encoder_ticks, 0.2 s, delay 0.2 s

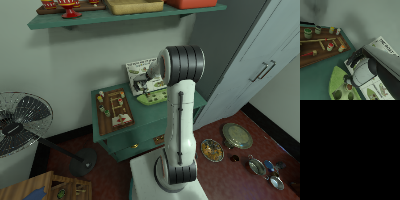R joints 13 24 106 41 38 -94, 666 -33 127, 0 0 -100, 86 51 -1, 41, tips 21 36 176, 34 97 179, 9 98 178, -14 57 94, -30 55 85. Torso joints 505. Base. Camera 15 129 788, 61 -23 -76, -35 -94 0
2200,2316,3260,2519,2477,978,41,21,36,176,34,97,179,9,98,178,-14,57,94,-30,55,85,505,0,0,2048

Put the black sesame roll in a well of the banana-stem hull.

2106,2317,3263,2527,2454,1006,41,21,36,176,34,97,179,9,97,178,-14,57,94,-30,55,85,505,0,0,2048
